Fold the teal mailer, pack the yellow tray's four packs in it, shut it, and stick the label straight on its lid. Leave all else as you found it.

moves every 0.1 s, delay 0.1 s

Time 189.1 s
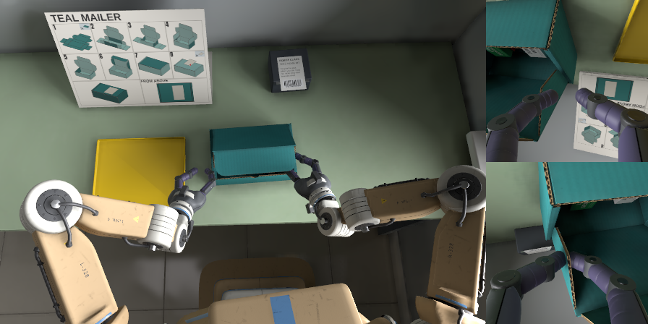C573 R535745327468548582406478476000t500492644i500506645e608680287 L470743316520560577402518512018t500518646i500483646e416664276

L489470504491513510500e470476470
L490469505492513510500e478477473
L494479503495509507500e489486484
L498491500e497496495
hold
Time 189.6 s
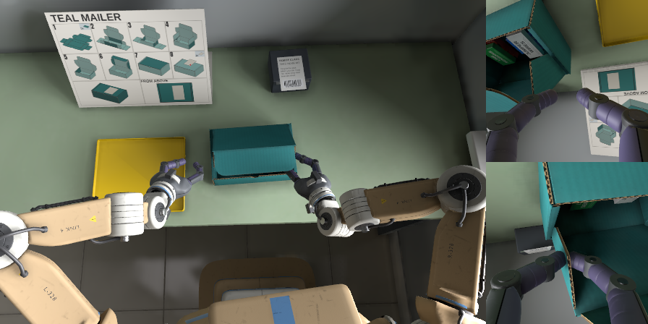C573 R535745327468548582406478476000t500492644i500506645e608680287 L465731318524572565404506528019t500518646i500482647e402653262

L500499499
L501498499499501501500t500504500i500496500
Rt500511495i500481489 L507490501498506504500
L513481503497511508500t500505500i500495500
L517477504496515510500i500496500
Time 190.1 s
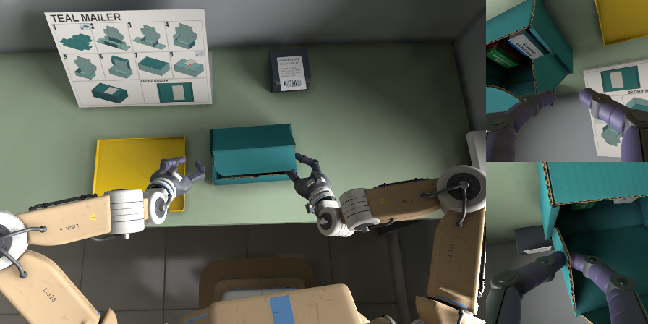C573 R535745327468548582406478476000t500492644i500506645e608680287 L467728318524575562406503534026t500522646i500479647e402652261

L518477504496515510500t500504500i500495500
L520481504496516510500
L522485503497516509500t500505500i500495500
L524492502497516508500
L526496502496517507500t500505500i500495500
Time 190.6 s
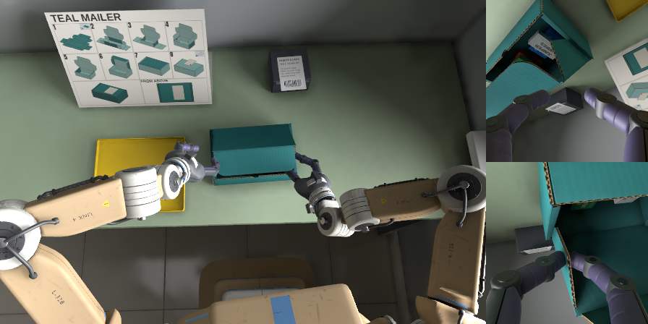C573 R535745327468548582406478476000t500492644i500506645e608680287 L476720320526582550418491557036t500527646i500474647e411644263

L528499502496518507500e528495511
L528499501497518507500t500504500i500495500
L528500501497517507500
L528501502497517506500t500504500i500495500
L528502502497517505500
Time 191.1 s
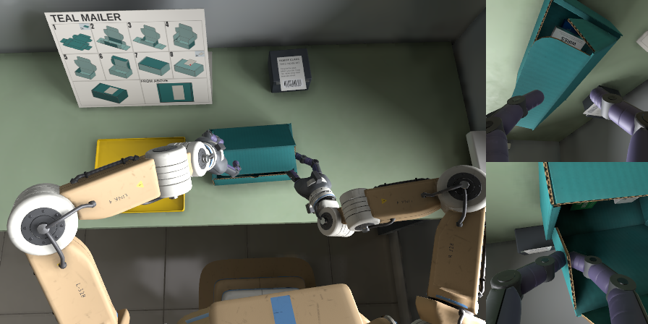C573 R535745327468548582406478476000t500492644i500506645e608680287 L492720322528590534444486582049t500533646i500467647e426641268

L527503502497518504500t500505500i500496500
L527505501497518504500i500497500
L526506501497518504500t500504500i500496500
L526505502497518503500
L525505502497517503500i500498500
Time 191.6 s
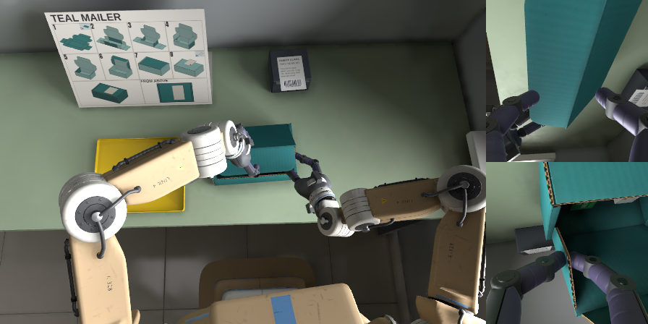C573 R535745327468548582406477476000t500492644i500506645e608680287 L506723323529594518475489596060t500539646i500462647e442643273

L517503501499512502500
hold
hold
Rt500510495i500479488
Rt500512494i500476486 L499500498
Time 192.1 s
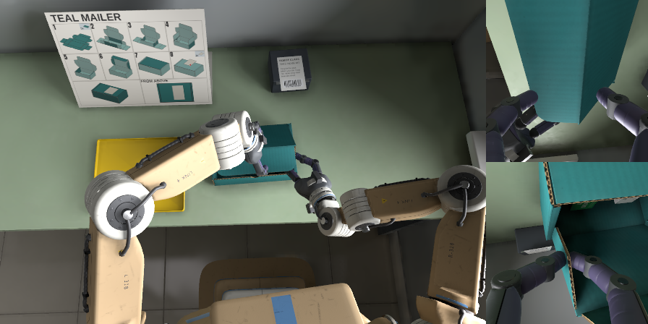C573 R535745327468548582406477476000t500492644i500507645e608680287 L512724324529595512489490599062t500540646i500461647e452645275

Rt500521487i500466475 L499506499
Rt500518490i500470480 L499513499500499499500
Rt500507497i500487494 L499511499
Rt500498500i500501500
Rt500496500i500503500
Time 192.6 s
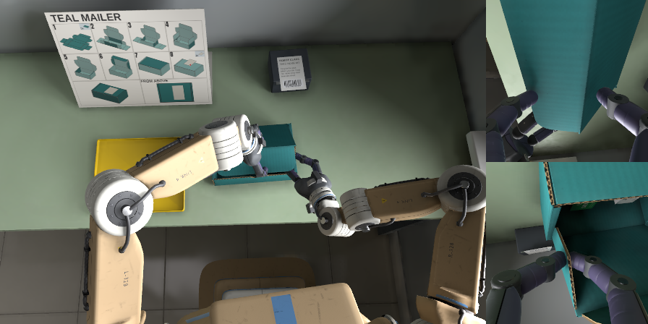C573 R535745327468548582406478476000t500493644i500506645e608680287 L512728324530595513488491599062t500540646i500461647e451648276

Rt500496500i500504500
hold
Rt500499500
hold
R499498498t500501500 Li500499500
R499499492500496498500
R500500486500493496500t500500501i500501500
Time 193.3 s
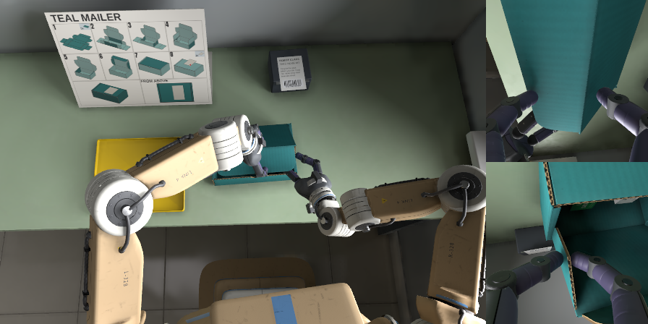C573 R535745327468548582406477476006t500488644i500511645e608680287 L512728324530595513488491599061t500540646i500461647e451648276

R508498485498494498500t500499500i500502500e516488494
R517497487495497500500t500499500e529496487
R527495498492500500500t500498501e533491484
R533494510489502500500t500497502i500502501e534487480
R533491524488500500500t500501500i500496499e535485477
